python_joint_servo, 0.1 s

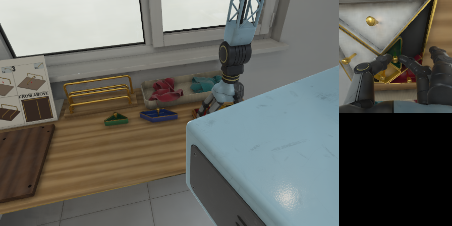R joints 24 65 3 109 -9 6 -84, 588 -198 59, 2 2 -100, 33 94 3, 14, tips 0 -21 176, 30 95 177, 0 17 178, -30 96 176. Torso joints 753. Camera 63 298 611, 72 -35 -60, -46 -89 -4
arm.servo_j([0.411, 1.126, 0.046, 1.908, -0.160, 0.102, -1.470])
arm.gripper.move(0.014)
arm.move_thumb(0.000, -0.021, 0.176)
arm.move_index(0.030, 0.095, 0.177)
arm.move_middle(0.000, 0.017, 0.178)
arm.move_ring(-0.030, 0.096, 0.176)
torso.move(0.753)

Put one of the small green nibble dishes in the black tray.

arm.gripper.move(0.029)
arm.move_thumb(0.000, -0.029, 0.175)
arm.move_index(0.030, 0.108, 0.169)
arm.move_middle(0.000, 0.026, 0.177)
arm.move_ring(-0.030, 0.109, 0.169)
